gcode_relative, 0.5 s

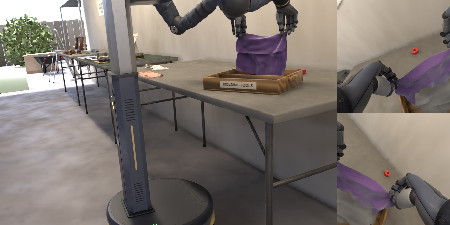R 580 -184 1032, 5 12 -99, 85 52 10, 0, tips 15 43 122, 21 56 125, 4 55 124, -12 51 122, -27 54 109. L 474 -15 1032, 12 0 -99, -85 -52 -10, 0, tips 16 -42 123, 20 -57 125, 4 -55 124, -12 -51 122, -28 -54 109. Base. Camera -362 -1419 1086, 29 92 -25, 94 -32 -8

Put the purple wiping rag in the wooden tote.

T1 G91 G1 X22.4 Y15.3 Z-9.8 A0.0 B0.2 C-0.5 S0.5
T2 G91 G1 X24.4 Y16.1 Z-8.6 A0.0 B0.0 C-0.2 S0.0
